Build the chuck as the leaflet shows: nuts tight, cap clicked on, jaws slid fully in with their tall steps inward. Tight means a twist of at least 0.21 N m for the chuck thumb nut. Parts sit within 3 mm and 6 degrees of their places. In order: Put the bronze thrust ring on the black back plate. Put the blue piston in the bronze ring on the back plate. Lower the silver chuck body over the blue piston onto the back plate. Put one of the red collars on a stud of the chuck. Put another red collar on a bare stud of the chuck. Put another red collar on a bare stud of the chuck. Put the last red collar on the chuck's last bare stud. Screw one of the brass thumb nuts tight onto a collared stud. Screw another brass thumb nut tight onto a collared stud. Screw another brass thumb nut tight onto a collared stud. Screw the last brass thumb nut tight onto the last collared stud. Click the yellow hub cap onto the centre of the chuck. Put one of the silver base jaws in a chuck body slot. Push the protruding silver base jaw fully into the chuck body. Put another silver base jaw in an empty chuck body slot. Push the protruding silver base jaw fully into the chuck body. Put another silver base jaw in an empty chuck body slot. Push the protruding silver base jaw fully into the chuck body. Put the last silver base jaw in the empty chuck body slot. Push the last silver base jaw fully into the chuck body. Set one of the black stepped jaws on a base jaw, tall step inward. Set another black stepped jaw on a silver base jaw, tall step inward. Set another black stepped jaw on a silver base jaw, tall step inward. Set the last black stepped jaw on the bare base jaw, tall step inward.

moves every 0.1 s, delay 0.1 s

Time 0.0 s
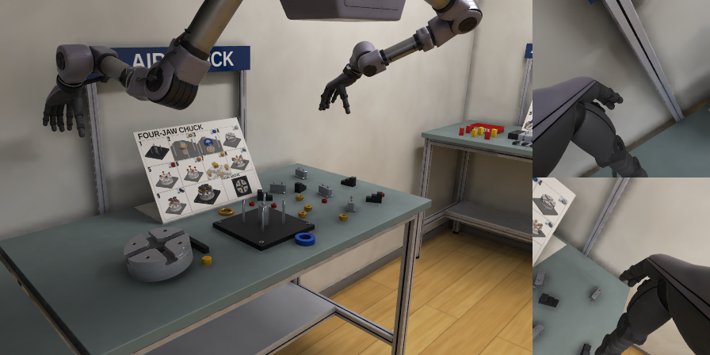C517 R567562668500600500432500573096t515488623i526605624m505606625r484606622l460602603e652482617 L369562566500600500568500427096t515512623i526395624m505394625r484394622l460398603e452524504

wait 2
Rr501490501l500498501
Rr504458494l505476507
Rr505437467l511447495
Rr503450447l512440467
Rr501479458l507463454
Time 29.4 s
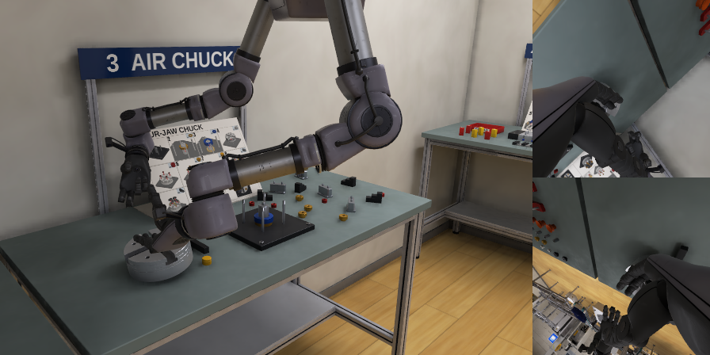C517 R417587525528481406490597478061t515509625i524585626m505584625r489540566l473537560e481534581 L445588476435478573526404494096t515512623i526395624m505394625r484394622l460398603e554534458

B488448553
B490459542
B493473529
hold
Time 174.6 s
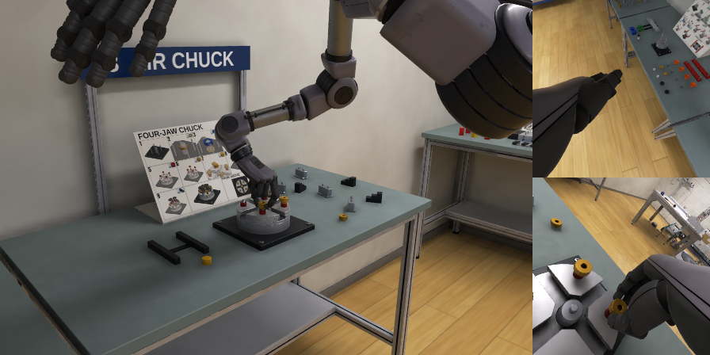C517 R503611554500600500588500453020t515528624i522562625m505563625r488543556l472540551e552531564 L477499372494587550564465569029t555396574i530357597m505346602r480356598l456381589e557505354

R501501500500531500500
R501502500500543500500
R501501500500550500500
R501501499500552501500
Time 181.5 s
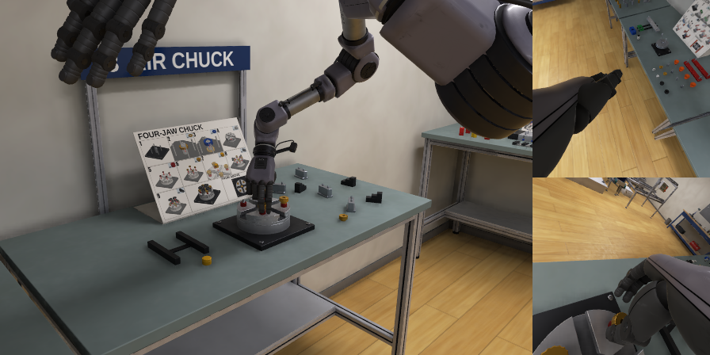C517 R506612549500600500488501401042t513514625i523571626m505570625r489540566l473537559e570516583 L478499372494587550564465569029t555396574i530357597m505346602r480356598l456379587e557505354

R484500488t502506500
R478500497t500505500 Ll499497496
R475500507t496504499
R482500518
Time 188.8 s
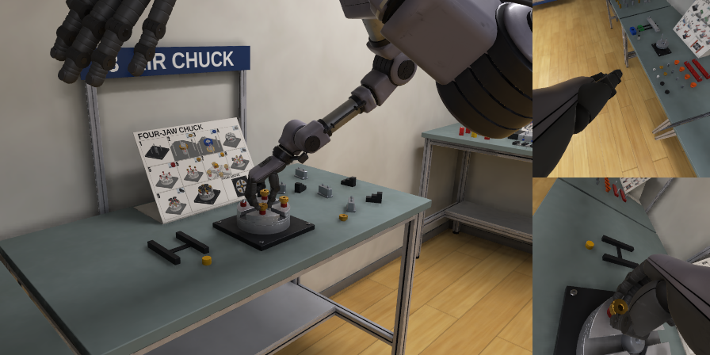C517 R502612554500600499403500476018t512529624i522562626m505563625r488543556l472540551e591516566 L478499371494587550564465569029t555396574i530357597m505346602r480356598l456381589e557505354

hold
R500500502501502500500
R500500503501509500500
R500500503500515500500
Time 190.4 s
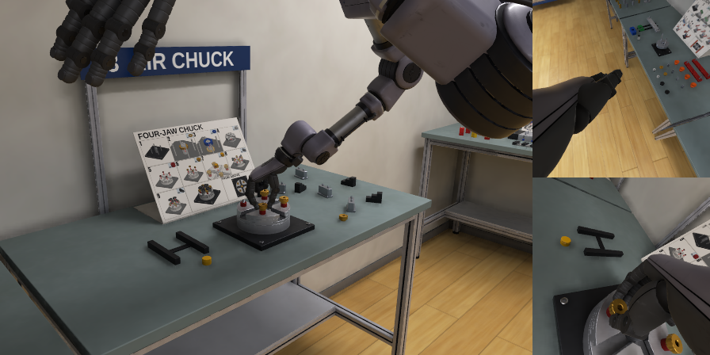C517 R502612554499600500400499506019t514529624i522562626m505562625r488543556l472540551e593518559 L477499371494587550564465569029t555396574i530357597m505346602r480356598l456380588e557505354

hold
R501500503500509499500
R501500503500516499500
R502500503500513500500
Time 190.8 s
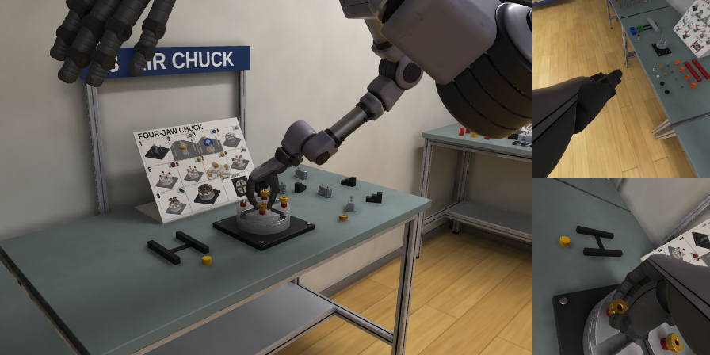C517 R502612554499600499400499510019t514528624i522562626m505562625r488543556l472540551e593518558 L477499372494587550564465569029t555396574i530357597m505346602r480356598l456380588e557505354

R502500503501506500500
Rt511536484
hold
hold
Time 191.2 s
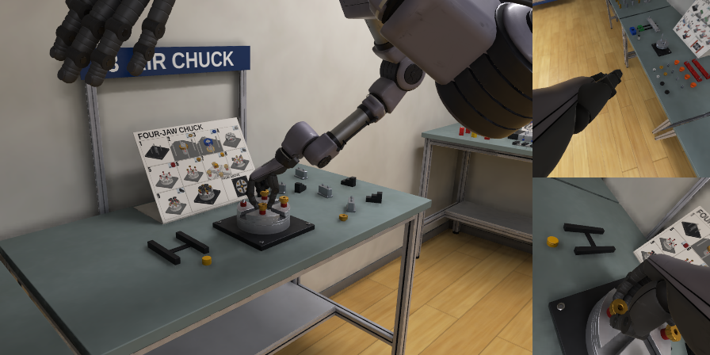C517 R502612554499600500402499520019t512529624i522562626m505563625r488543556l472540551e593519556 L477499371494587550564465569029t555396574i530357597m505346602r480356598l456380588e557505354

R502500504500509499500
R502500504500516499500
R502500503501514499500 Ll500501501
Ll500498497
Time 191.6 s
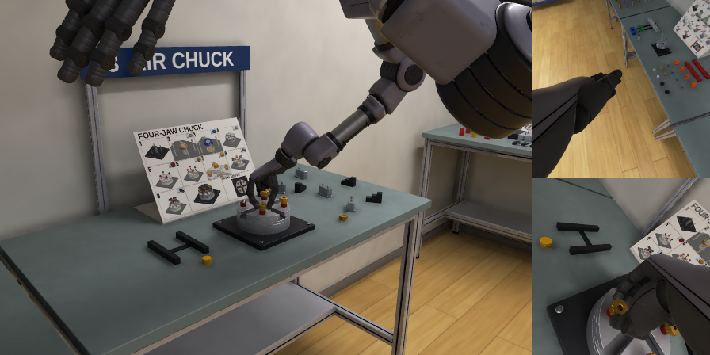C517 R502612554499600499405499530019t512528624i522562626m505563625r488543556l472540551e593520554 L477499371494587550564465569029t555396574i530357597m505346602r480356598l456380588e557505354

Ri498476490m500486493
R501500500
R501500500500502500500t509538483i498475490
R500500498500509500500t510539482i498474489
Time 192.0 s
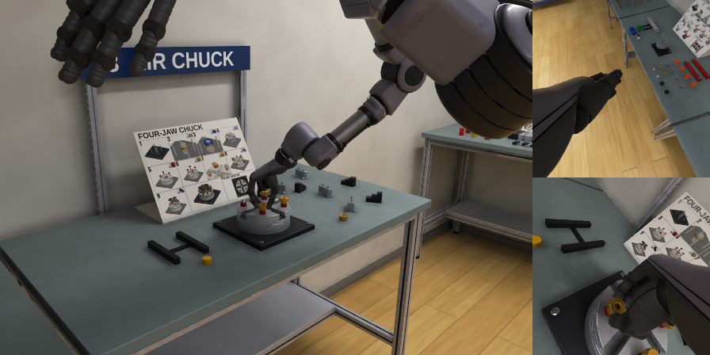C517 R502612555500600500406499535018t514529624i522563626m505559624r488543556l472540551e593520553 L477499372494587550564465569029t555396574i530357597m505346602r480356598l456380589e557505354

R500500496500515500500
R499500496499512500500m500487494
Rt511539481m500486493
hold
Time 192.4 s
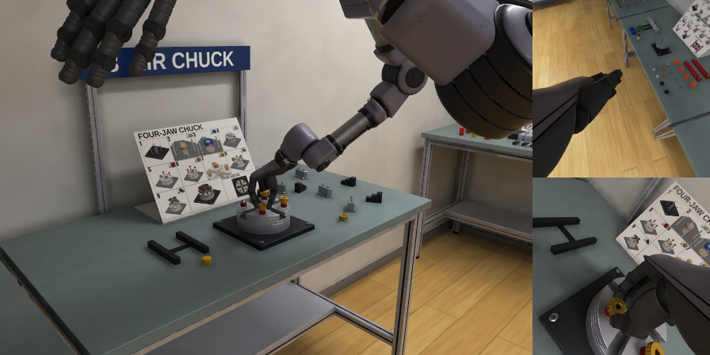C517 R502612554499600500412499547018t512529624i522563626m505560624r488543556l472540551e593521550 L477499372494587550564465569029t555396574i530357597m505346602r480356598l456380588e557505354

hold
Rt507521494i499486496m500492497
Rt501500500i500499500m500499500
Rt500499500i500501500m500501500
R500500497500501499500
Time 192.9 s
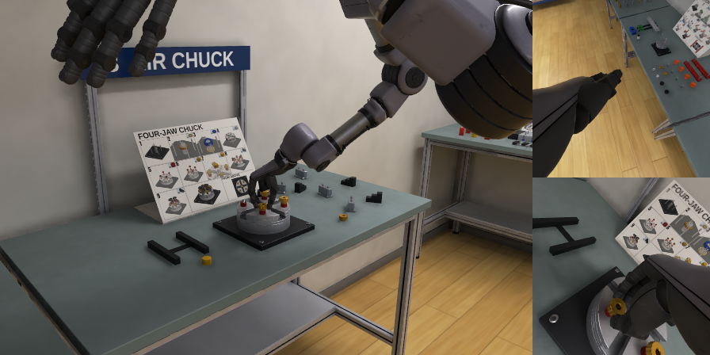C517 R502612554499600500412499548021t511527624i522564627m505562625r488543556l472540551e593521550 L477499372494587550564465569029t555396574i530357597m505346602r480356598l456380588e557505354

Rt501500500i500501500m500500499
Rm500500499
Rt501496499i500504499m500503499r500500501
Rt502493500i501508499m500508500r500498505l500499504
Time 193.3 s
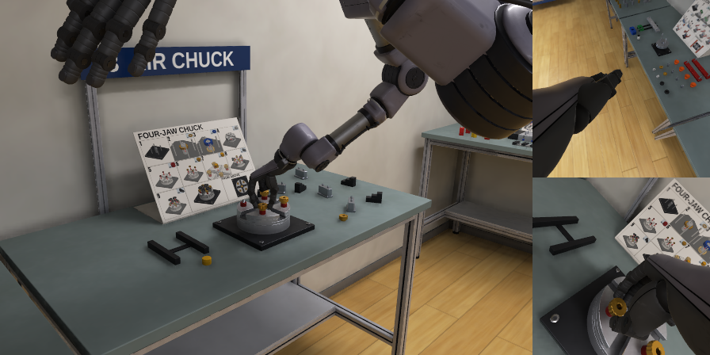C517 R502612554500600500413500549025t512526624i522567626m505565624r488543556l472540551e593521549 L477499372494587550564465569029t555396574i530357597m505346602r480356598l456380588e557505354

Rt502492500i501510498m500513500r500497506
Rt502491501i501509500m500514501r500498507l500499504
Rm500508501r500499505l500499504
Rm500502500r500500504l500499504 Ll500501501
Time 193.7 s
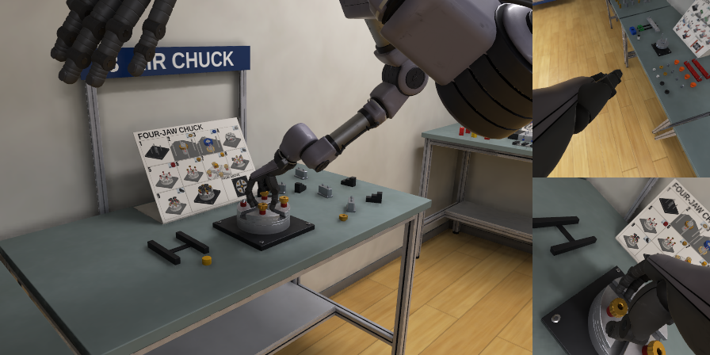C517 R502612554500600500413500549046t514517624i523578625m505579625r489540563l473539555e593522549 L477499372494587550564465569029t555396574i530357597m505346602r480356598l456380588e557505354

Rm500499500l500499503 Ll500498497
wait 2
R500499500
R500493500
R500482500
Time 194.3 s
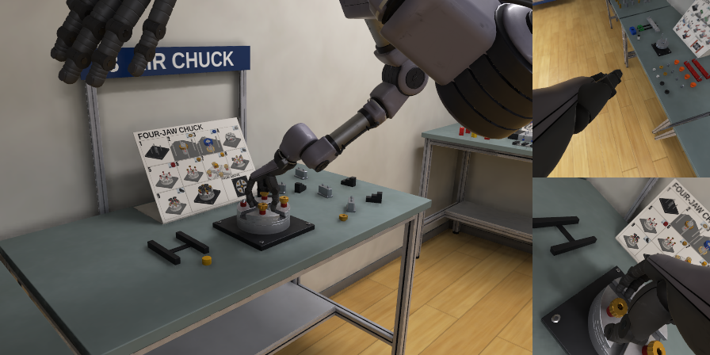C517 R502612554500600500413500549049t515514625i523579626m505579625r489540566l473538559e593521549 L477499372494587550564465569029t555396574i530357597m505346602r480356598l456380588e557505354

R503474500500498499500
R510471501498494495500
R522482500496487490500
R534500498493480486500
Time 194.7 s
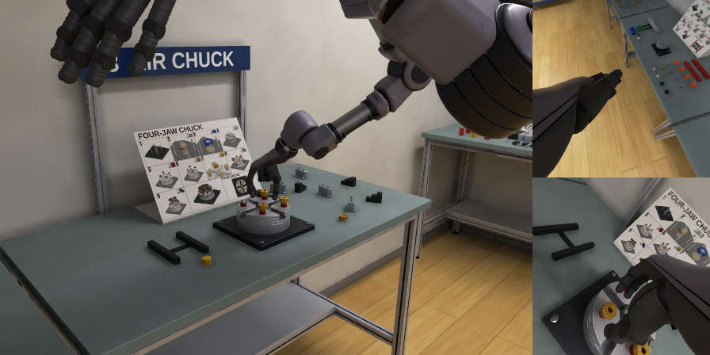C517 R504603554503600499411503546049t515514625i523579626m505579625r489540566l473538559e597518551 L477499372494587550564465569029t555396574i530357597m505346602r480356598l456380588e557505354

R542515497491476485500
R544519497490475487500
R545517497489474489500
R544513496488475491500
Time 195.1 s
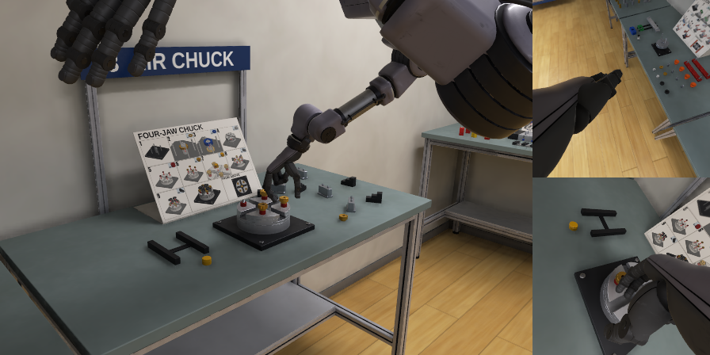C517 R523607552525596492404526510049t515514625i523579626m505579625r489540566l473538559e602508563 L477499372494587550564465569029t555396574i530357597m505346602r480356598l456380588e557505354

R543510496488477494500
R541508496487478496500
R538507496487480498500
R535505497488482500500
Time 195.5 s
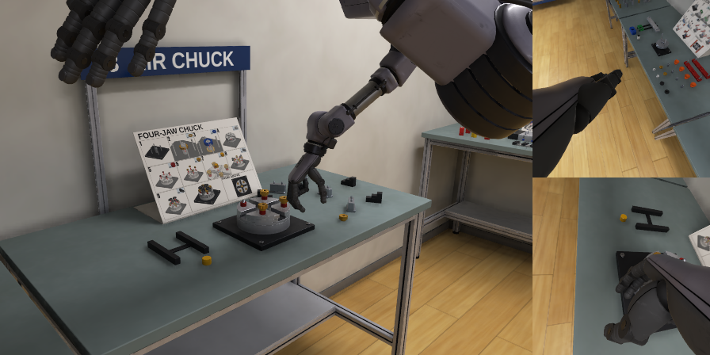C517 R539610550536592487408532478049t515514625i523579626m505579625r489540566l473538559e602502571 L478499372494587550564465569029t555396574i530357597m505346602r480356598l456380588e557505354

R532504498489484501500 Ll500501501
R530503499489486503500 Ll500498497
R525503501490488505500
R523503502492490506500
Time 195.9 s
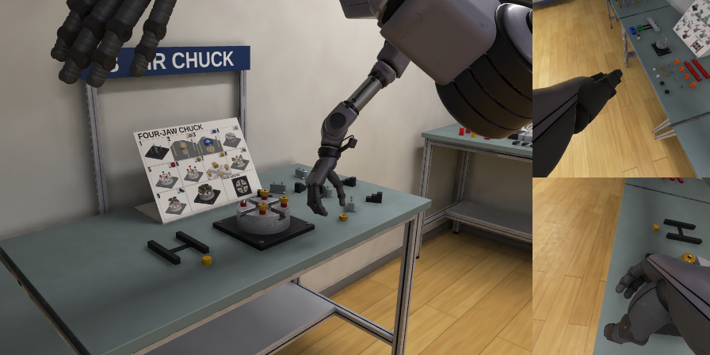C517 R552612549538591481416525452049t515514625i523579626m505579625r489540566l473538559e600497579 L477499372494587550564465569029t555396574i530357597m505346602r480356598l456381590e557505354

R518503503494492507500
R515503506495493508500
R512503508497495509500
R508503510499496510500
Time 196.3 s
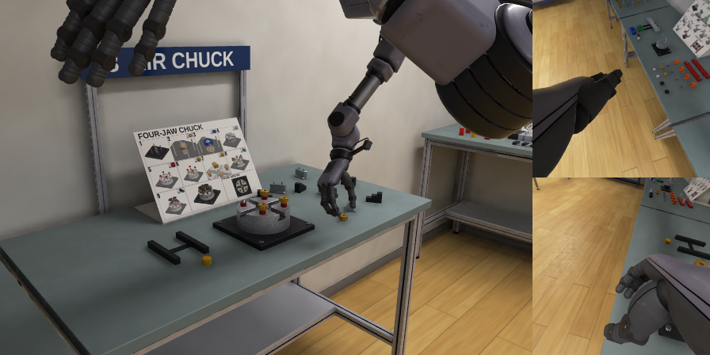C517 R560613550531592477421512440049t515514625i523579626m505579625r489540566l473538559e598493584 L477499372494587550564465569029t555396574i530357597m505346602r480356598l456380588e557505354

R506504512501497510500
R503505515503497510500
R502505519505497510500
R500506523507496510500
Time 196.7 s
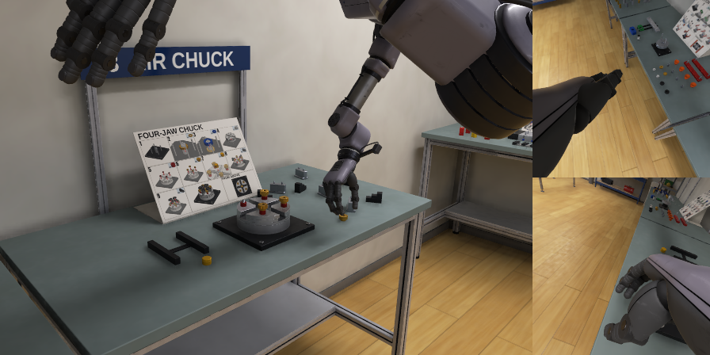C517 R562614555519596480423501436049t515514625i523579626m505579625r489540566l473538559e594491589 L477499372494587550564465569029t555396574i530357597m505346602r480356598l456380588e557505354

R500508530509494510500
R500509535510493510500
R502509541509489509500
R506510546508485507500
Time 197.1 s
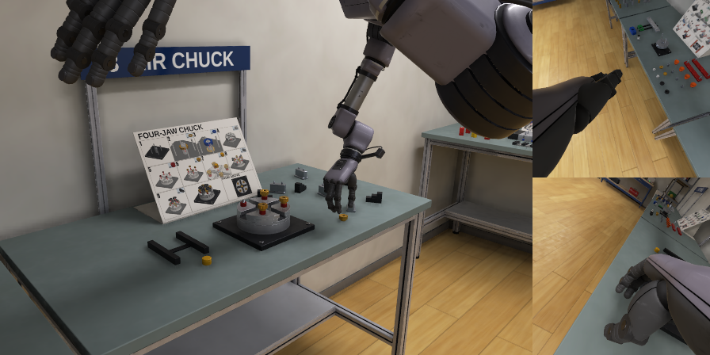C517 R562618569504600494429498429049t515514625i523579626m505579625r489540566l473538559e588491593 L477499372494587550564465569029t555396574i530357597m505346602r480356598l456380588e557505354

R509510543505484504500
R512507532502486501500
R509504518500491499500
R505501508500496499500
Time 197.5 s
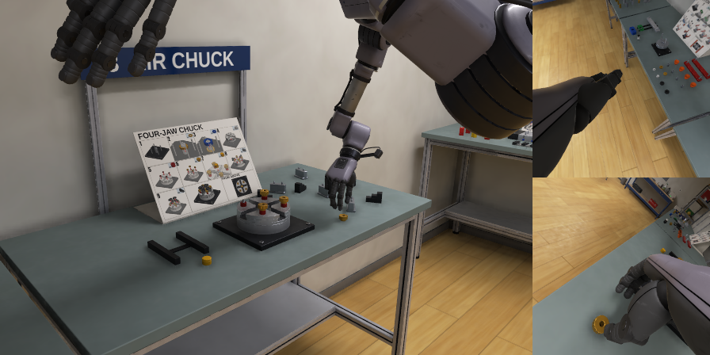C517 R565621584499600500444499417049t515514625i523579626m505579625r489540566l473538559e584494595 L477499372494587550564465569029t555396574i530357597m505346602r480356598l456380588e557505354

hold
R501500500 Ll500501501
Ll500498497
hold
R500507500t500504499i500496499m500497500
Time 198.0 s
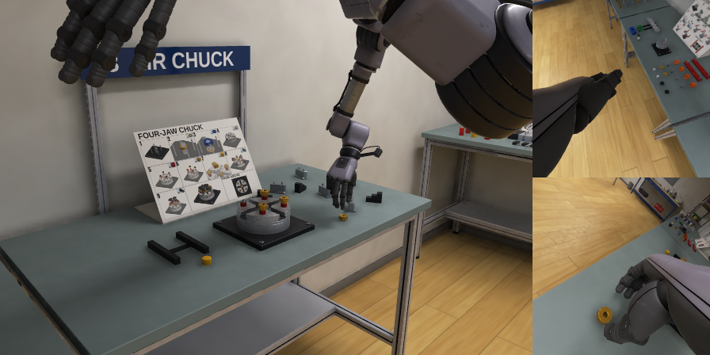C517 R566622586500600500447500415049t515514625i523579626m505579625r489540566l473538559e583495595 L477499372494587550564465569029t555396574i530357597m505346602r480356598l456381590e557505354

R500518500t500505499i499494499m500495500
R499526500t500505500m500495500
R499527500501500500500t500504500i500496500m500495500
R500521500t500503500i500496500m500495500
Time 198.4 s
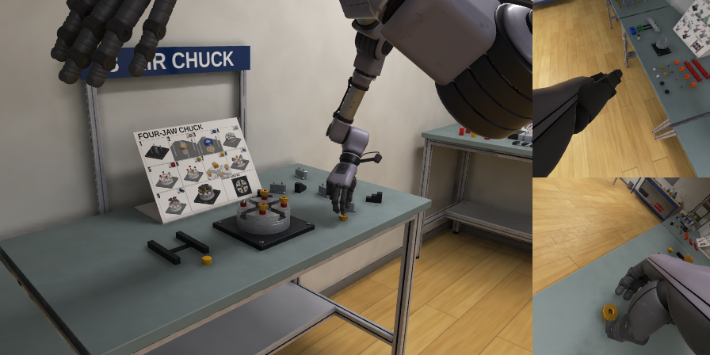C517 R566628586500600499447499415040t515519624i523573625m505574625r489540566l473538559e581502590 L477499372494587550564465569029t555396574i530357597m505346602r480356598l456380588e557505354

Rt500504500m500495500
Ri500496500m500495500
R500500501t500504500m500495500
Rt500504500i500497500m500495500
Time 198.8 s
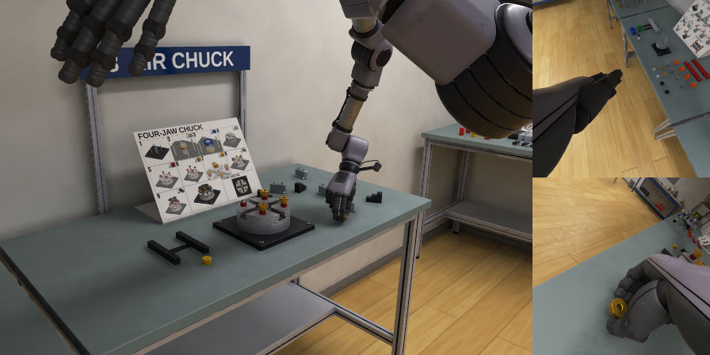C517 R566633586500600500447500415031t515523624i522569625m505568625r489540566l473538559e579508587 L477499372494587550564465569029t555396574i530357597m505346602r480356598l456380588e557505354

Rt500504500i500497500m500495500
Rt500504500i500497500m500495500
Rt500499500i500497500m500500499
Ri500499501m500501500
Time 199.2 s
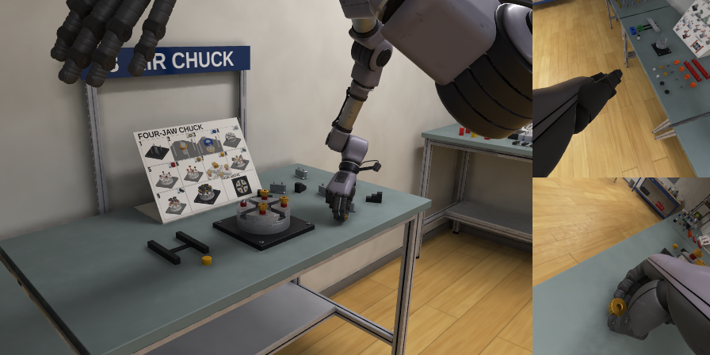C517 R566633586500600500447500415023t515526624i522566625m505563626r489540566l473538559e579508587 L477499372494587550564465569029t555396574i530357597m505346602r480356598l456380588e557505354

Rt501509498i500498499m500496498r500500499
Rt501517496i500494498m500491497r500500497l500500498
R500492500t501511498i500496499m500494499
R500479500t501511498i500495499m500494498r500500497l500500497
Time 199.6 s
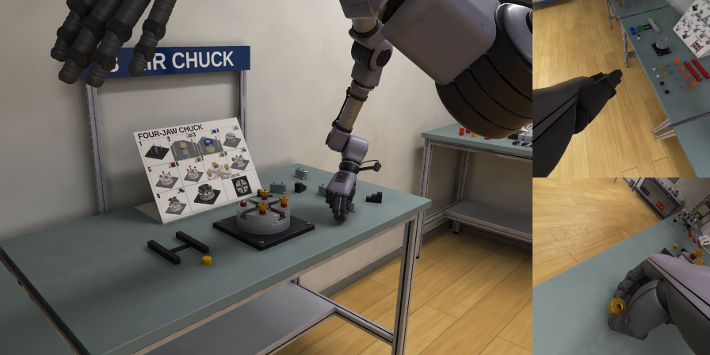C517 R566633586500600500447500415021t515528624i522565625m505563625r489540564l473538558e580507587 L477499372494587550564465569029t555396574i530357597m505346602r480356598l456380588e557505354

R495465500500496500500t501513497i500494498m500492497r500500497 Ll500501501
R484457498500490500500t501515496i499492498m500491496l500500498 Ll500498497
R468460493499482500500i499493498r500500497l500500498
R454470489499474500500t501517495i499492498m500491496l500500498
